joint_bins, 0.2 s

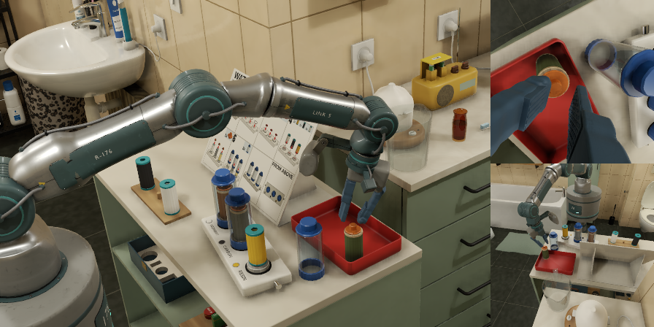R joints -8 69 45 7 79 -64, 717 130 918, -25 9 -97, -91 33 26, 24. Torso joints 245. Base. Camera 394 -1164 1838, 7 86 -50, 99 -14 -10

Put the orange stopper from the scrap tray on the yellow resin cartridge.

128 134 125 128 125 128 68 128 128 128 128
